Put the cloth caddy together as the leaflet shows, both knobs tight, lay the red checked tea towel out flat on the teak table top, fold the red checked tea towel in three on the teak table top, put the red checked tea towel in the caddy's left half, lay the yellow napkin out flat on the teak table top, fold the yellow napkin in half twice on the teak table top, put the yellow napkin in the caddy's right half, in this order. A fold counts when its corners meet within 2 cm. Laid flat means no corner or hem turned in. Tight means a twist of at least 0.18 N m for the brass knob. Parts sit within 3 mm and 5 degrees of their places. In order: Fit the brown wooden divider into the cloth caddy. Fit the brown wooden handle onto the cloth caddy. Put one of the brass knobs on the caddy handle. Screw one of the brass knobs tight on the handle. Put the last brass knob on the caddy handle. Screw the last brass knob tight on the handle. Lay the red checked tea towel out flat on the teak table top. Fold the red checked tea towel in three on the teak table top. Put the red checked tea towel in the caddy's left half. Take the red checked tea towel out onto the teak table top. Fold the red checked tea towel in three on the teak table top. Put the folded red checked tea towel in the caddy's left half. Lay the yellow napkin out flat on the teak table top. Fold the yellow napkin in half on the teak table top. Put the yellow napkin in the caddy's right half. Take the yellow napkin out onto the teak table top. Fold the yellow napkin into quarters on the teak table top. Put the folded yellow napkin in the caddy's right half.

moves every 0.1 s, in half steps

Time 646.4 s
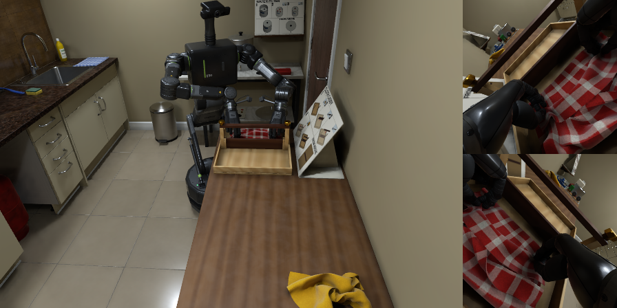C533 R496699610501600496512496401000t516543622i523556624m506556624r490542556l478542551e415636630 L544698604501600499530500595000t516459622i523445625m506446623r490459558l479459553e572669702

Ri499495498 Lt501490497r499499499
Lm500504499l500499499
L499502502500500500500i499507498r499499499
Lt501490496r500499499
Lt501489496i498508497m500505498
L499502502r500499499
R497502501
R497498501 L501498503500500500500
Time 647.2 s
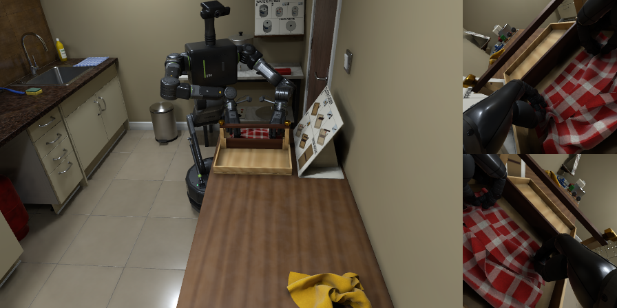C533 R496699610501600496512496401000t516543622i523556624m506556624r490542556l478542551e415636630 L544698604500600499531501595000t516459622i523445625m506447623r490457556l478458551e572669702

R497494501 L503494504
R497486501 L503486504497500501500
R496478503498500499500 L503478504i499508497
R497472505496500498500 L502472505496500500500
R496472507496500498500 L501470507495500502500
